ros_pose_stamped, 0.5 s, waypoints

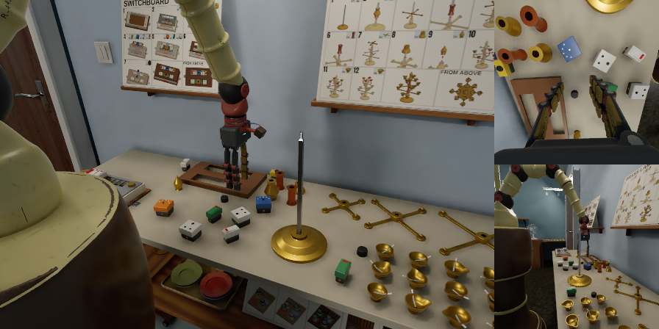R 586 -178 107, 0 1 -100, -98 21 0, 57. Base. Camera -246 -476 593, 85 28 -45, 28 -96 -5
pose: {position: {x: 0.5860, y: -0.1780, z: 0.1069}, orientation: {x: -0.629, y: 0.777, z: 0.004, w: 0.003}}
gripper: {position: 0.0571}
base: {forward: 0.0000, left: 0.0000, turn_left: 0.000}

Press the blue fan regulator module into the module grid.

pose: {position: {x: 0.5835, y: -0.2557, z: 0.0933}, orientation: {x: -0.788, y: 0.615, z: 0.001, w: -0.001}}
